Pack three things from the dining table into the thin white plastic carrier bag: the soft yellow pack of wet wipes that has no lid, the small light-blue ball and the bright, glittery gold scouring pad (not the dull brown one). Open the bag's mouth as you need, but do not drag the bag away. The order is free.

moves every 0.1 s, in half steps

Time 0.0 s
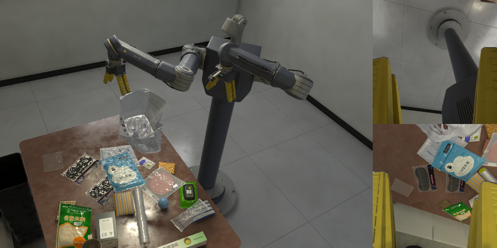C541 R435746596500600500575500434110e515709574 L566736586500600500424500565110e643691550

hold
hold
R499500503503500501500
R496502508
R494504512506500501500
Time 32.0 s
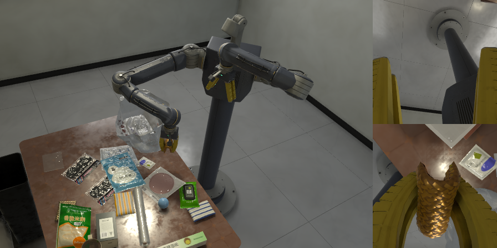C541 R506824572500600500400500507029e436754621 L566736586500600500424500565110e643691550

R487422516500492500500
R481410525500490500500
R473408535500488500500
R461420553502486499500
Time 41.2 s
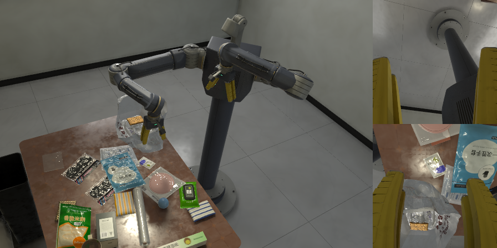C541 R486798557500600501410501457082e432745627 L566736586500600500424500565110e643691550

R533522400
R533524400
R531524401
R531524401
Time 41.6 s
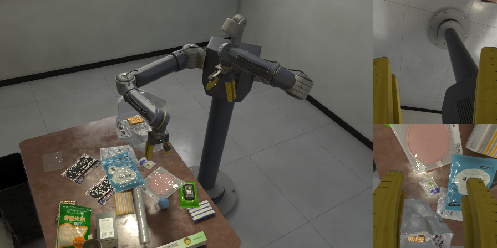C541 R494803535500600501410501457082e445747609 L566736586500600500424500565110e643691550

R531528401
R531532401
R530540406
R527556416
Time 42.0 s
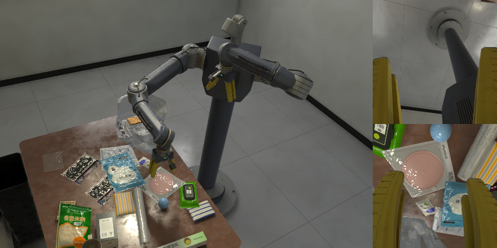C541 R501811514500600501410501457082e461750593 L566736586500600500424500565110e643691550

R522570426
R516578443
R513576459e553550478
R507558475
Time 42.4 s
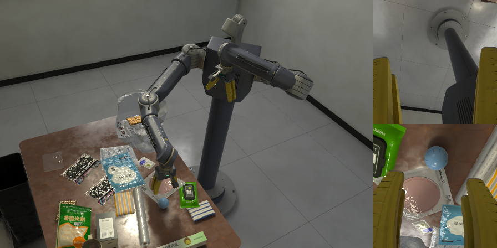C541 R505827503500600501410501457082e477758584 L566736586500600500424500565110e643691550

R503536486
R498516494
hold
hold
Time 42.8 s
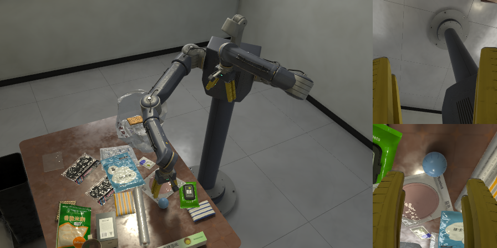C541 R505830501500600500410500457082e480761583 L566736586500600500424500565110e643691550

hold
R500512500
R500528500
R500552500
